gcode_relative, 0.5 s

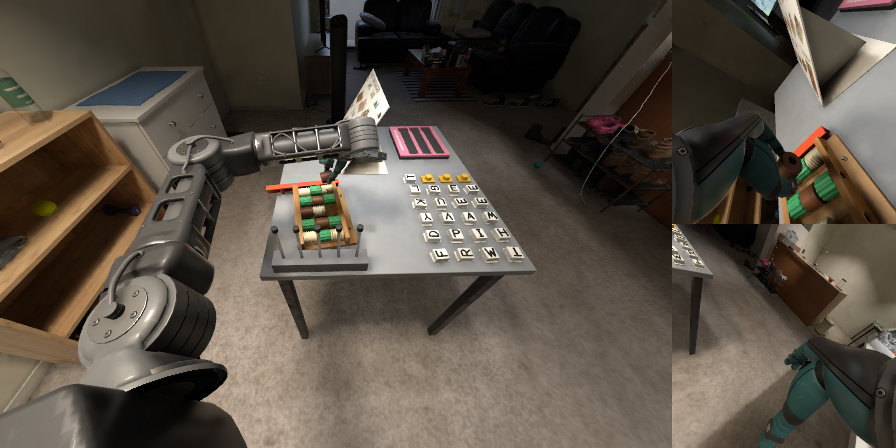R 433 -365 162, 0 0 -100, 100 0 0, 96, tips 15 -12 123, 21 106 124, 4 106 125, -13 107 122. L 443 611 123, -35 15 -93, -22 -97 -8, 18, tips 15 -23 124, 15 -68 125, 7 -44 63, -10 -43 55. Base. Head 63 49. Camera 195 70 560, 30 59 -75, 89 -45 0

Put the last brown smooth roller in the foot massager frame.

T2 G91 G1 X-11.7 Y-48.9 Z-34.4 A-1.1 B6.6 C-3.1 S2.7
